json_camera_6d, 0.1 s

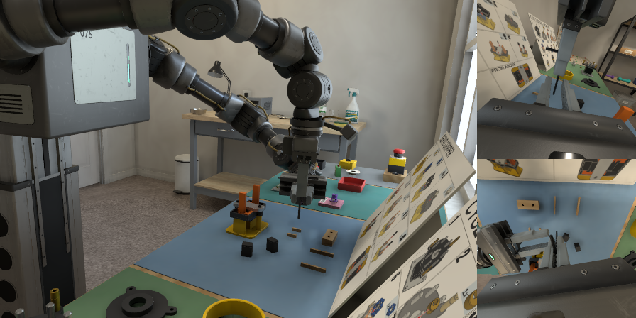R 134 66 729, -4 97 23, -21 21 -95, 4. L 138 86 758, -21 21 -95, -98 -9 20, 21. Base. Camera 361, 4 -97 -23
{"right": {"position": [0.134, 0.066, 0.729], "rotation": [0.978, 0.083, -0.194, -0.207, 0.214, -0.954], "gripper": 0.004}, "left": {"position": [0.138, 0.086, 0.758], "rotation": [0.040, -0.974, -0.223, -0.977, -0.085, 0.196], "gripper": 0.021}, "base": [0.000, 0.000, 0.000]}

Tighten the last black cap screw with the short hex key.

{"right": {"position": [0.134, 0.066, 0.729], "rotation": [0.978, 0.083, -0.194, -0.207, 0.214, -0.955], "gripper": 0.000}, "left": {"position": [0.146, 0.080, 0.786], "rotation": [0.041, -0.974, -0.222, -0.977, -0.086, 0.197], "gripper": 0.021}, "base": [0.000, 0.000, 0.000]}
